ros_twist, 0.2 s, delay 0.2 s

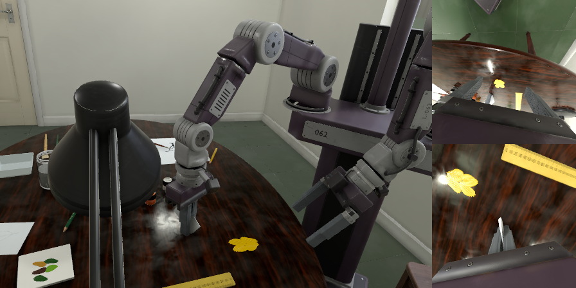R 482 -338 13, 0 0 -100, 98 -17 0, 3. L 381 -78 86, 31 -54 -79, 87 50 0, 110. Camera 1010 -33 543, -82 -39 -43, -46 88 9

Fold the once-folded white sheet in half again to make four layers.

right_twist: {linear: {x: 0.000, y: 0.000, z: 0.000}, angular: {x: 0.01, y: 0.01, z: 0.00}}
right_gripper: {position: 0.043}
left_twist: {linear: {x: 0.000, y: 0.000, z: 0.000}, angular: {x: 0.00, y: 0.00, z: 0.00}}
left_gripper: {position: 0.110}
